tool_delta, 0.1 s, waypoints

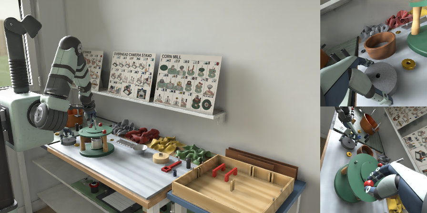R -385 461 1401, 0 100 0, -6 0 100, 11, tips 12 27 104, 20 50 105, 5 51 105, -8 37 47. L -583 627 1602, 39 89 -23, -51 0 -86, 81, tips 12 10 103, 20 -89 104, 6 -89 105, -8 -34 55. Base. Camera 657, 0 25 97, 100 1 0

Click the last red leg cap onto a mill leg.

R558551509500500499489t501515495i499493498m500492496r500499500 L499500500t501499500i500500500m500500500r500500500 B500500500
